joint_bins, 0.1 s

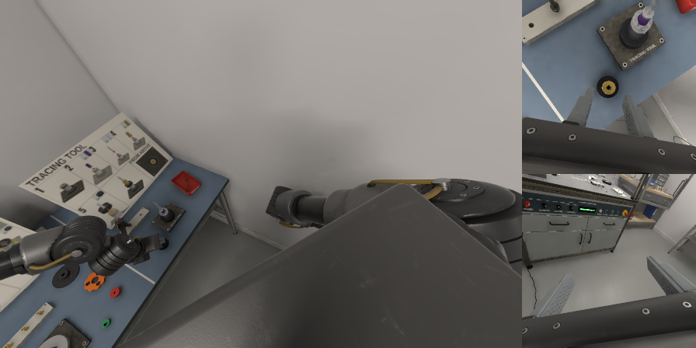R joints 41 -10 139 121 44 -3 -43, -136 -357 78, -93 4 -36, -16 84 51, 110. L joints 72 39 -110 120 -58 -48 -27, 444 230 78, 37 -5 -93, -14 -99 0, 44. Torso joints 896. Camera 115 -34 733, 52 -27 -81, -46 -89 0

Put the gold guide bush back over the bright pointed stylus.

128 128 128 128 128 128 128 255 124 128 128 122 135 128 119 102 128
